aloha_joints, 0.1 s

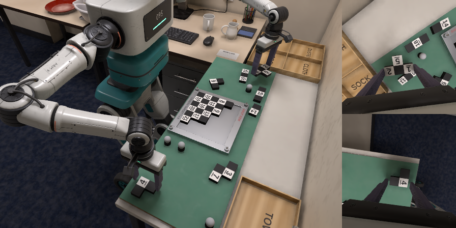R joints 59 92 -75 118 -96 76 117, 327 -438 47, -1 0 -100, -100 1 1, 77. L joints 88 49 -93 83 -91 85 8, 526 312 88, 0 0 -100, -43 -90 0, 100. Torso joints 357. Base. Camera 586 -760 788, -32 62 -72, 89 45 -1
[1.537, 0.856, -1.631, 1.449, -1.582, 1.488, 0.148, 0.78, 1.033, 1.604, -1.305, 2.055, -1.678, 1.326, 2.046, 0.61, 0.357, 0.000, 0.000, 0.000]

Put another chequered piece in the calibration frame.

[1.555, 0.833, -1.644, 1.476, -1.574, 1.490, 0.041, 0.74, 1.035, 1.605, -1.303, 2.056, -1.675, 1.329, 2.045, 0.61, 0.356, 0.000, 0.000, 0.000]
